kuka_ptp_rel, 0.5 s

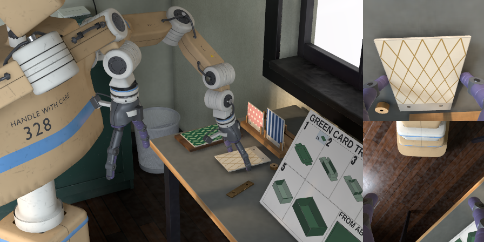R joints 122 -13 -89 90 -84 31 105, 283 22 313, 0 0 -100, 0 100 0, 126, tips 0 -74 146, 0 74 147. L joints 71 77 -107 94 -46 -24 65, 318 581 15, 19 25 -95, -79 61 0, 102, tips 0 61 146, 0 -57 146. Torso joints 516. Base. Camera 951 -944 1015, -43 78 -46, 88 47 -2

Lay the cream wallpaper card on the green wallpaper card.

L: PTP_REL {A1 0.20, A2 0.20, A3 0.14, A4 0.24, A5 -0.35, A6 -0.01, A7 0.03}
L: GRIP(79.4)
L: SET_thumb({thumb_x 0.0, thumb_y -19.3, thumb_z 1.5})
L: SET_index({index_x 0.0, index_y 28.5, index_z -1.2})
